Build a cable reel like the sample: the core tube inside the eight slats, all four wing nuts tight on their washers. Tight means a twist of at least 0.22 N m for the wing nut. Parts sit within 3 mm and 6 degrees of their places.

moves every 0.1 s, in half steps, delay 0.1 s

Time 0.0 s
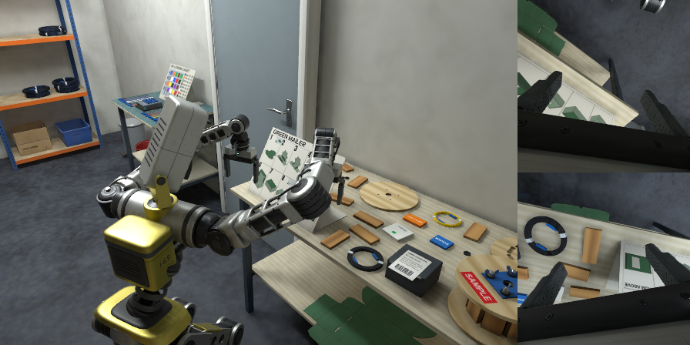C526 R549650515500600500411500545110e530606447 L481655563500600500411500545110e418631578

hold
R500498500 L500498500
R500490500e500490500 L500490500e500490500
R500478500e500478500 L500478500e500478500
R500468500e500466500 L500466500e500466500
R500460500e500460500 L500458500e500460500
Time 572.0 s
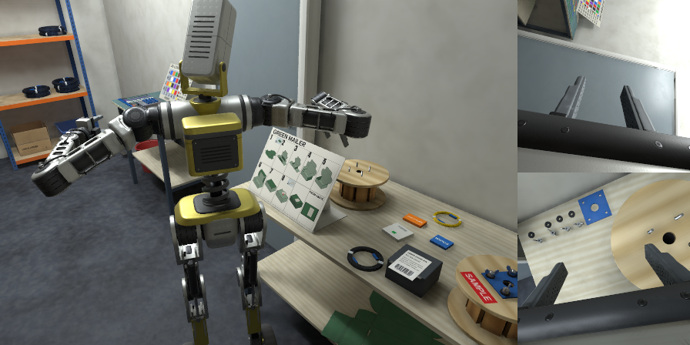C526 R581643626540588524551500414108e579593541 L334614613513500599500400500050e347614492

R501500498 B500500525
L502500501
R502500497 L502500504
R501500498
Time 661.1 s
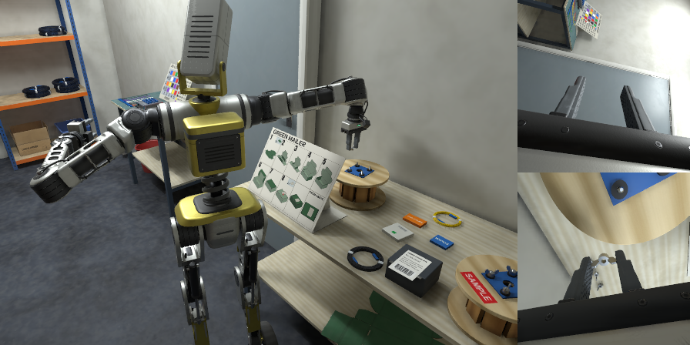C526 R601654627500600501417500444033e579573564 L330614605506500600500400500050e351614483

R516500460500464500500
R517500459500464500500
R518502457500464500500
R517502459500462500500
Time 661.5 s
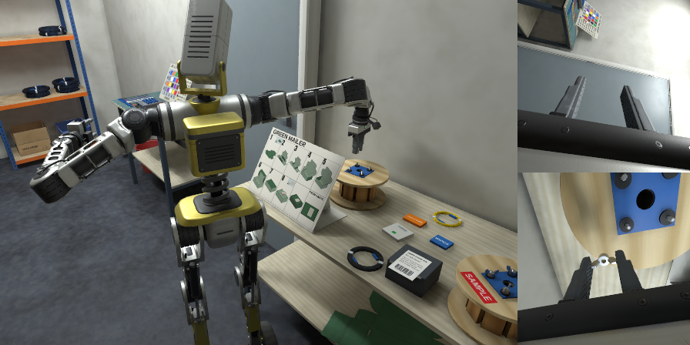C526 R605654619500600500435500424033e578572558 L330614605506500600500400500050e351614483

R515500458500462500500
R517500456500464500500
R517500456500464500500
R516502460500466500500
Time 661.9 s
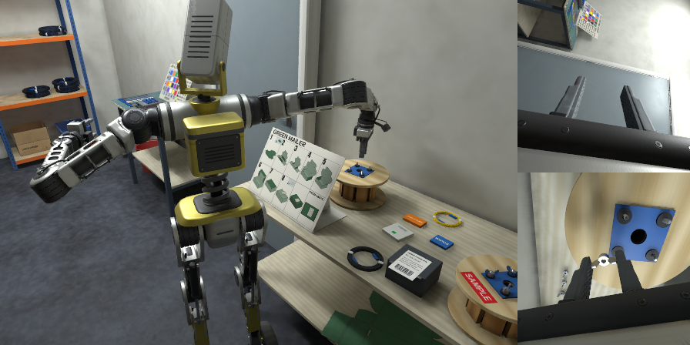C526 R608654610500600501458500409033e577572551 L330614605506500600500400500050e351614483

R516504465498470499500
R514504471498474499500
R511504476500478500500
R510506478500480500500
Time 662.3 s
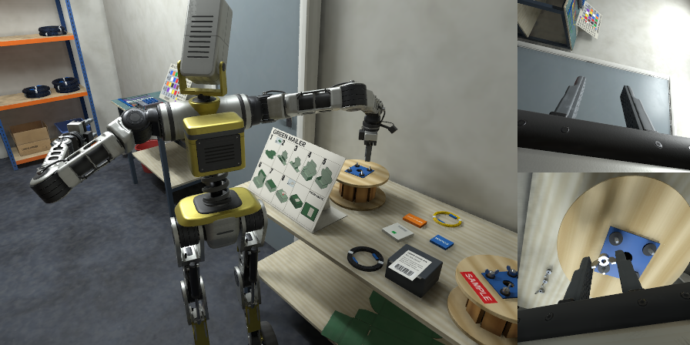C526 R611655602500600500479500402033e576573546 L330614605506500600500400500050e351614483

R507506481500482500500
R505506484500484500500
R505508484500486500500
R503508488500490500500
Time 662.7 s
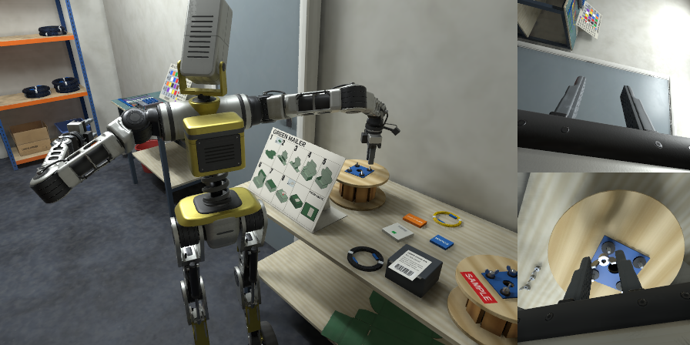C526 R613657598500600500492500400033e575574544 L330614605506500600500400500050e351614483

R503506492500494500500
R502506497500496500500
R501506498
hold
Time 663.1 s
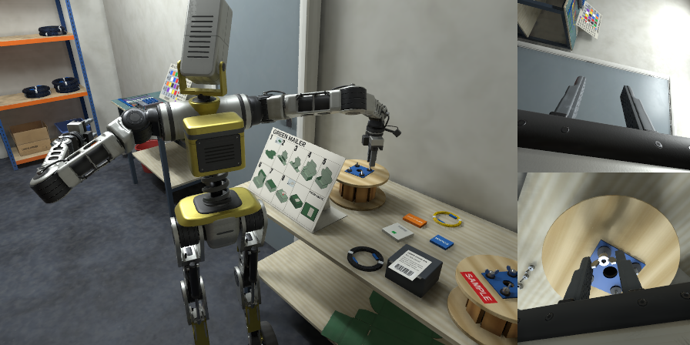C526 R613658597500600500497500400033e575574543 L330614605506500600500400500050e351614483

hold
hold
R497502501
R494502501
R496502500
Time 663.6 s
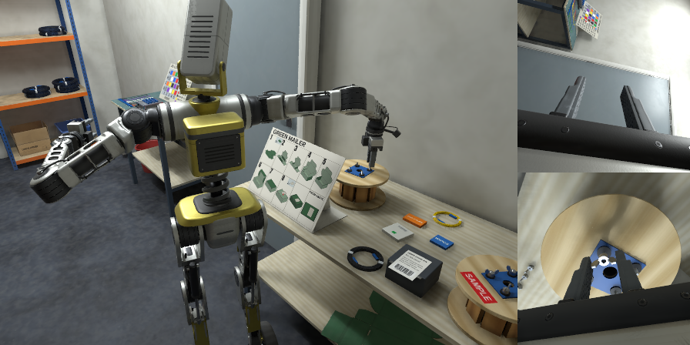C526 R613659597500600500497500400033e575575543 L330614605506500600500400500050e351614483

R498502499
hold
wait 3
R502502501
hold
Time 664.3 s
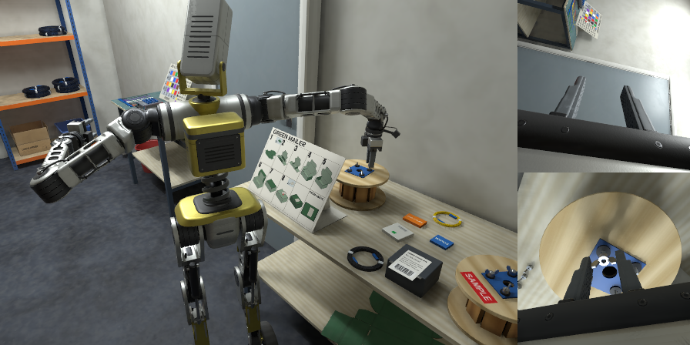C526 R612659597500600500497500400033e575575543 L330614605506500600500400500050e351614483

R500502500
R498502499
R498504499
R500504500
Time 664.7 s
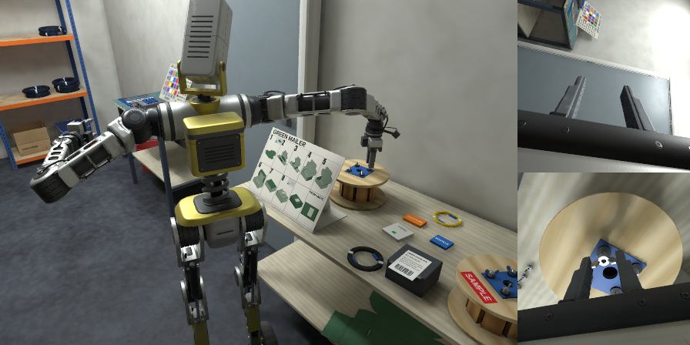C526 R612659597500600500497500400033e575575543 L330614605506500600500400500050e351614483

R500504500
R500504500
hold
hold
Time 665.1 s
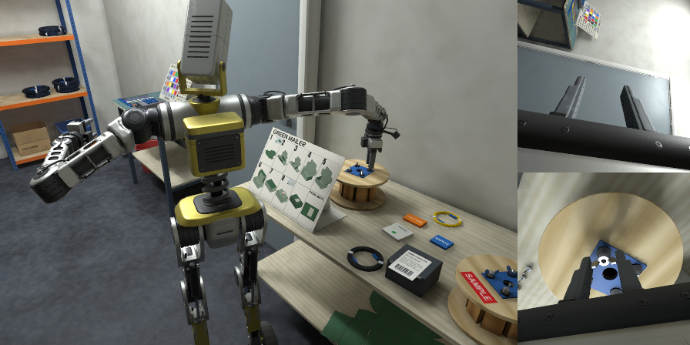C526 R612660597500600500497500400033e575575543 L330614605506500600500400500050e351614483

R500502500
hold
R500502500
R500502500
hold
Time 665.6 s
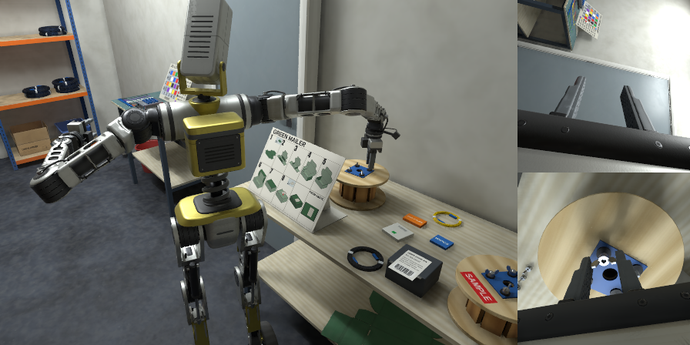C526 R612660597500600500497500400033e575575543 L330614605506500600500400500050e351614483

hold
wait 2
R498502499
hold
R500504500
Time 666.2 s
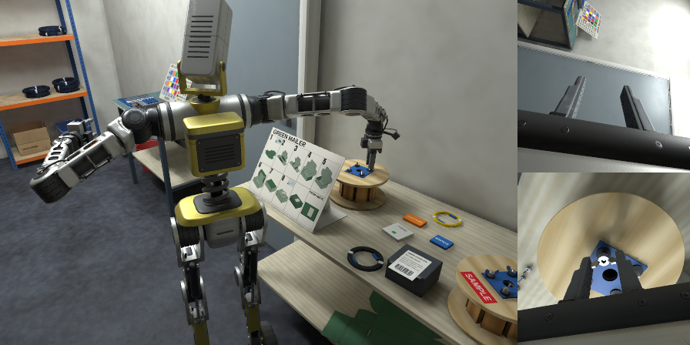C526 R612661597500600500497500400033e575575543 L330614605506500600500400500050e351614483

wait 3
R499500502
hold
R499502502
R499504502
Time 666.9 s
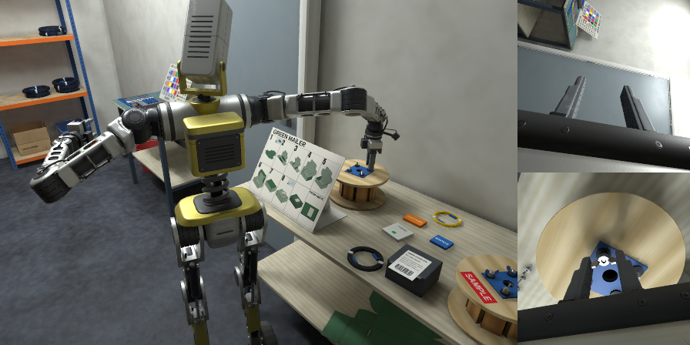C526 R612661597500600500497500400033e575575543 L330614605506500600500400500050e351614483

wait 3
R497502501
hold
R500504500
hold
hold
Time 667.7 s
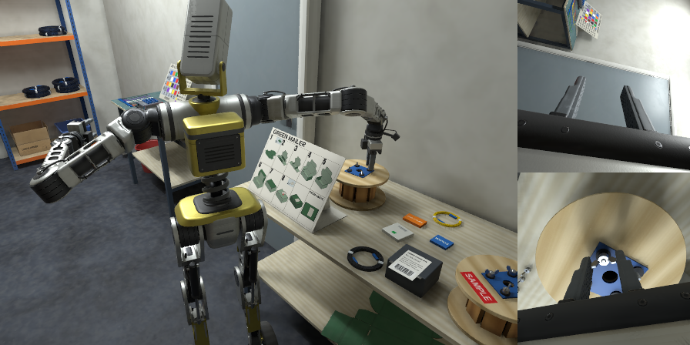C526 R612662597500600500497500400033e575576543 L330614605506500600500400500050e351614483

hold
R499504502499534502500
R497504501499570502500
R499504502500584500500
R499504502500586500500
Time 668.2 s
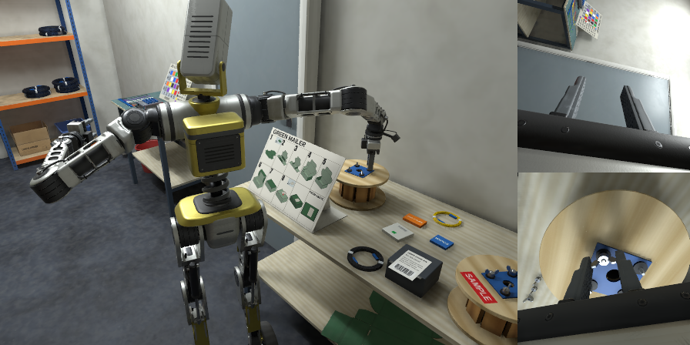C526 R612662597500600500473500404033e575575544 L330614605506500600500400500050e351614483

R499504502500586500500
R499504502500586500500
R499504502500586500500
R499504502502586501500
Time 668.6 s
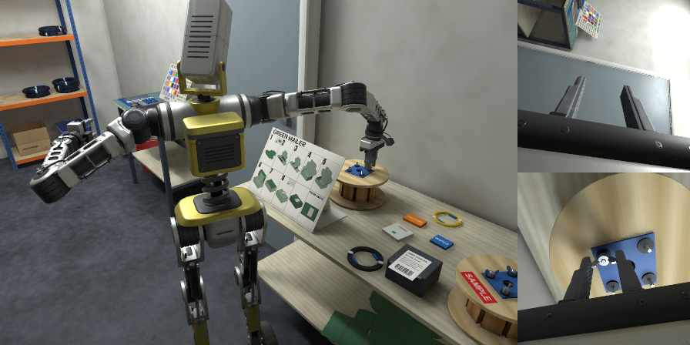C526 R612662597500600500421500438033e575572546 L330614605506500600500400500050e351614483

R499506502502586501500
R497506501500580500500
R498506499500552500500
hold
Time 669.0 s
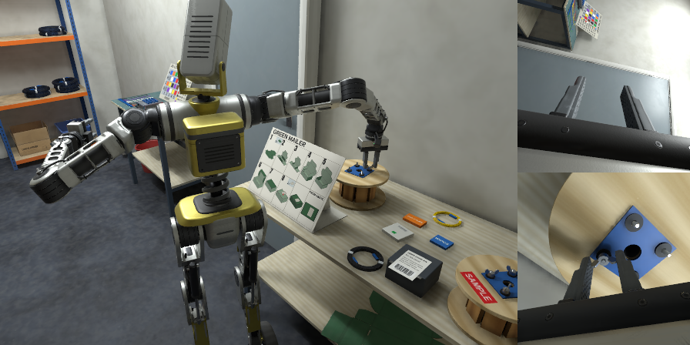C526 R613662597500600501400500494033e575569548 L330614605506500600500400500050e351614483

hold
hold
R497506501499540502500
R497506501499580502500
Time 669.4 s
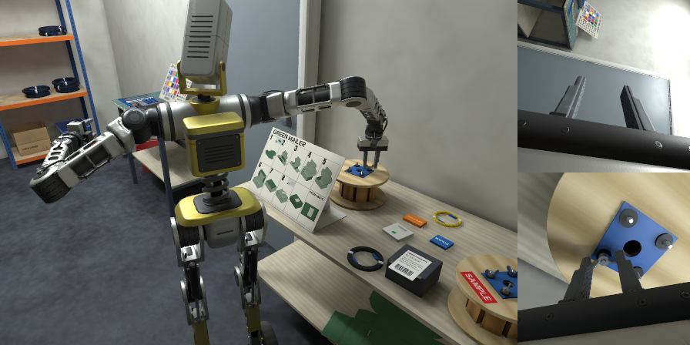C526 R613662597501600501400501503033e575569548 L330614605506500600500400500050e351614483

R497504501499598502500
R498504499499598502500
R498506499500598500500
R498506499500598500500
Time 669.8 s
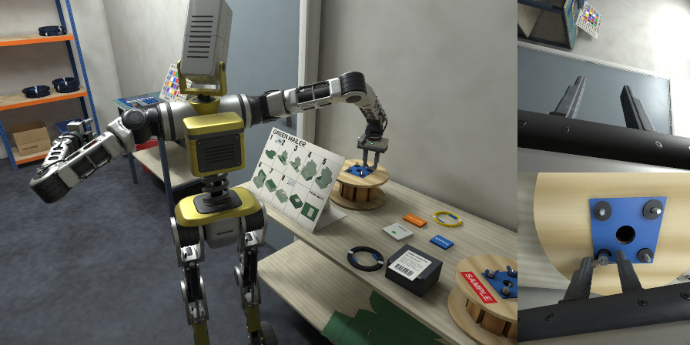C526 R613662597501600500422500562033e575566551 L330614605506500600500400500050e351614483

R497504501502598501500
R497504501501598503500
R497504501501598503500
R497504501500598500500
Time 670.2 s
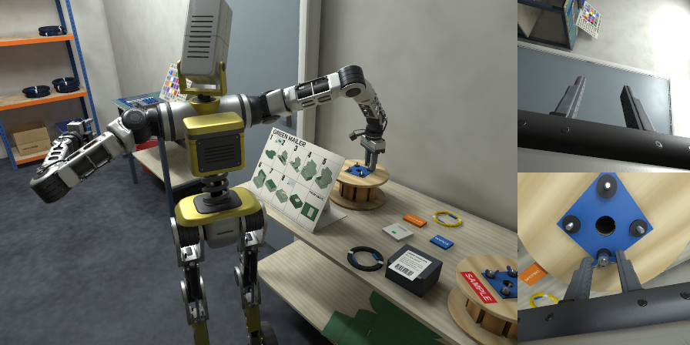C526 R613662597501600500481500598033e575562555 L330614605506500600500400500050e351614483

R497504501500598500500
R497506501500600500500
R497504501502600501500
R497504501502598501500
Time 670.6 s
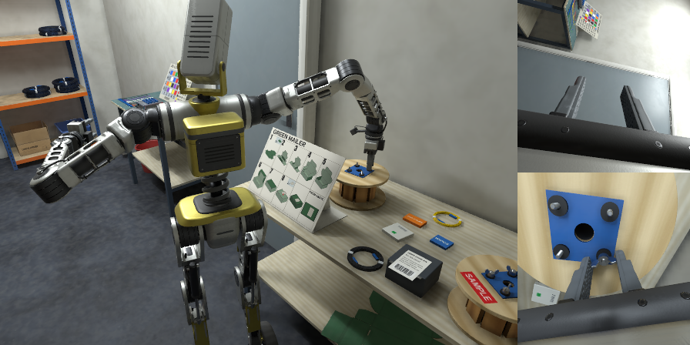C526 R613662597501600500551500586033e574558560 L330614605506500600500400500050e351614483

R497506501499598502500
R497506501499598502500
R497506501500598500500e498496518
R497506501500592500500e500498512
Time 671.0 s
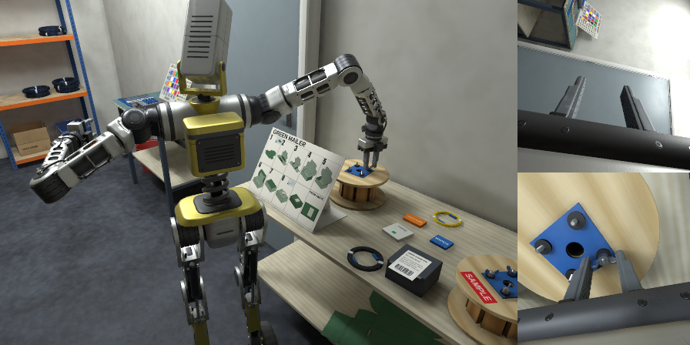C526 R613662597500600500595500531033e573555566 L330614605506500600500400500050e351614483

R497506501500558500500
R497506501499522502500
hold
hold
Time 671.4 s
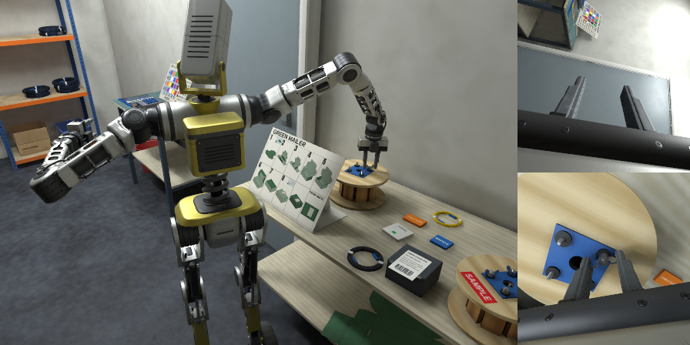C526 R613662597500600500599500488033e573554568 L330614605506500600500400500050e351614483

R497504501
R497502501
R497500501
R497496501
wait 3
R499496502502500501514
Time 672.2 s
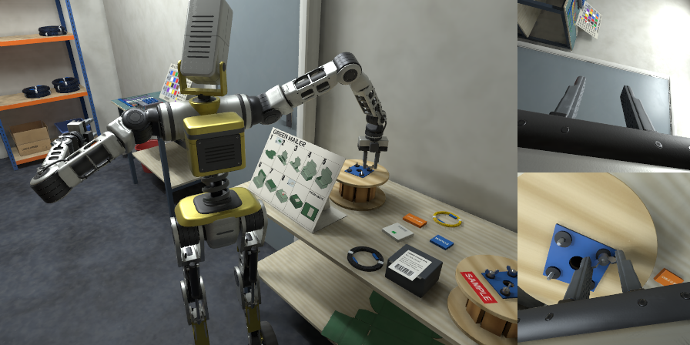C526 R612662597500600499599500488033e573554568 L330614605506500600500400500050e351614483

R499496502502500501510
hold
hold
R500500500500478500500
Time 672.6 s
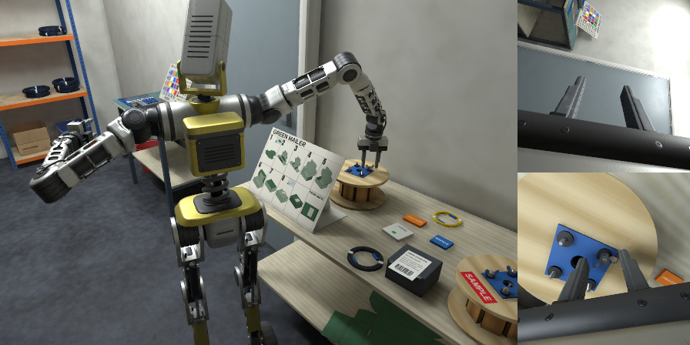C526 R612662597500600500599500488043e573554568 L330614605506500600500400500050e351614483

R501500498500436500500
R501502498500404500500
R501502498500394500500
R500500500500394500500
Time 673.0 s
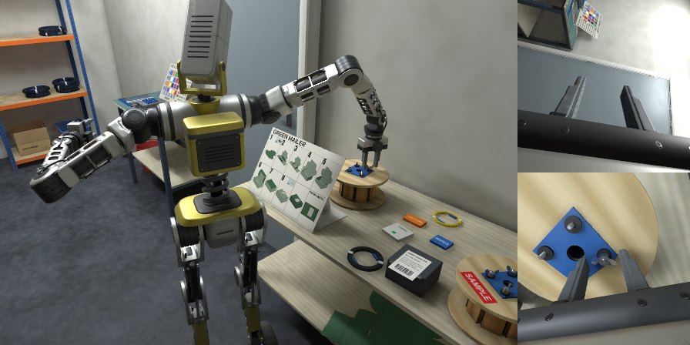C526 R612662597500600500593500538043e573556564 L330614605506500600500400500050e351614483

R500500500500394500500
R500502500500394500500
R500502500500396500500
R500500500500396500500
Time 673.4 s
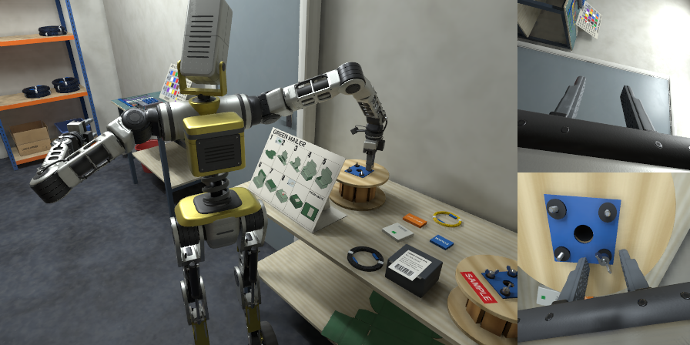C526 R612662597500600500539500592043e574560557 L330614605506500600500400500050e351614483

R500500500500394500500
R500502500500394500500
R502502501500394500500
R501500498500394500500
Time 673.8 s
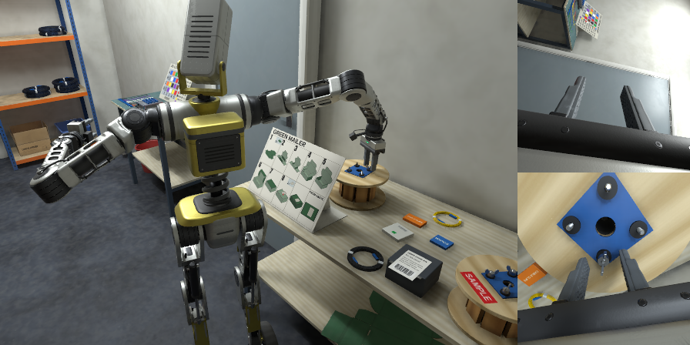C526 R612662597500600500462500593043e575565552 L330614605506500600500400500050e351614483

R501500498500394500500
R500500500500394500500
R500500500500394500500
R500500500500418500500
